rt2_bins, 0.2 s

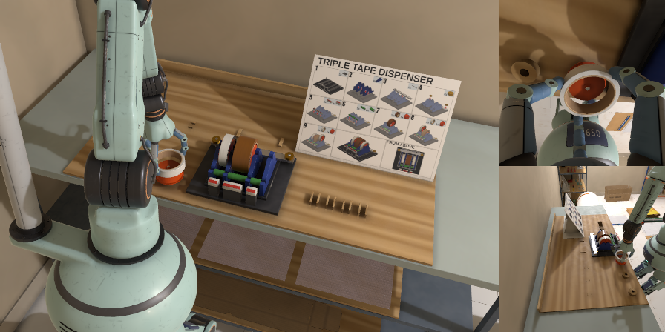R 284 75 85, -2 -10 -100, -30 -95 10, 81, tips 0 -38 145, 51 22 146, -48 20 146. Base. Camera -612 -445 1035, 69 21 -69, 32 -95 3

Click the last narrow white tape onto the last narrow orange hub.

0 128 128 125 128 128 128 135 128 128 128 127 129 128 128 128 128 128 128 128
